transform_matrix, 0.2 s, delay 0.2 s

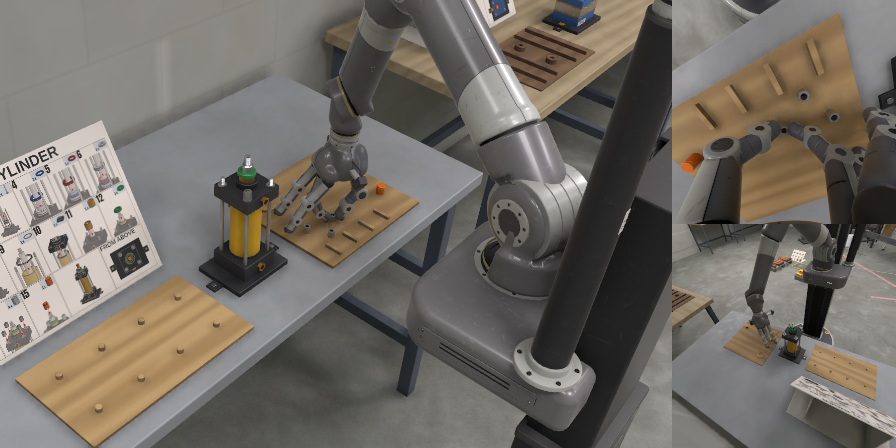R 552 -201 25, 1 2 -100, 50 87 3, 8, tips 0 -16 175, 30 107 170, 0 15 178, -30 109 169. Base. Camera -253 967 1101, 44 -65 -62, -78 -62 10
matrix: -0.868 0.496 0.011 0.552 0.496 0.868 0.023 -0.201 0.002 0.026 -1.000 0.025; gripper: 0.008; thumb: 0.000 -0.016 0.175; index: 0.030 0.107 0.170; middle: 0.000 0.015 0.178; ring: -0.030 0.109 0.169
base: 0.000 0.000 0.000

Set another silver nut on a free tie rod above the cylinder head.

matrix: -0.868 0.496 0.011 0.553 0.496 0.868 0.023 -0.201 0.002 0.026 -1.000 0.068; gripper: 0.000; thumb: 0.000 -0.007 0.172; index: 0.030 0.097 0.175; middle: 0.000 -0.001 0.172; ring: -0.030 0.100 0.174
